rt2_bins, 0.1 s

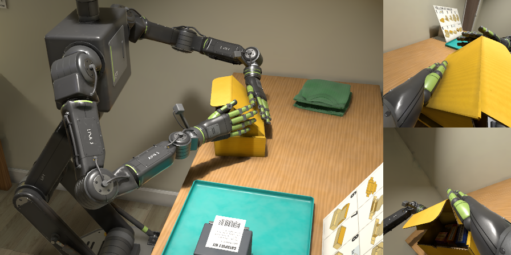R 423 6 978, 6 98 -19, 96 0 27, 29, tips 56 104 74, 27 143 97, 5 153 102, -19 145 98, -40 123 85. L 483 147 904, -46 -43 -78, -70 71 2, 29, tips 55 -104 74, 26 -144 96, 4 -153 102, -17 -142 102, -39 -121 88. Base. Camera 529 -1366 1732, -13 85 -50, 99 14 -2

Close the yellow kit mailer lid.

0 127 128 133 121 129 129 178 128 128 128 128 128 128 128 128 128 128 128 128 128 128 128 128 128 128 128 128 128 179 128 128 128 128 128 128 128 128 128 128 128 128 128 128 128 128 128 128
